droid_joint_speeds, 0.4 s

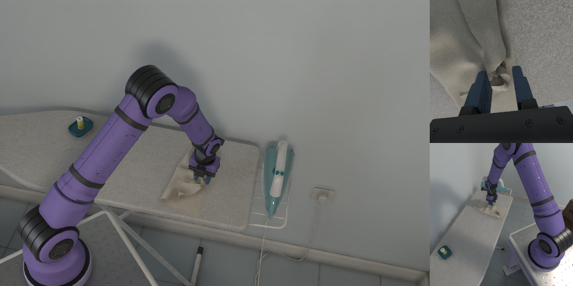R joints 83 42 1 112 -2 25 -26, 304 -629 924, -1 -1 -100, -82 -58 1, 32. Camera -558 58 2407, 50 -42 -76, -56 -82 8

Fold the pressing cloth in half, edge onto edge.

[-0.26, -0.12, -0.22, 0.09, 0.18, 0.04, 0.52, 0.66]
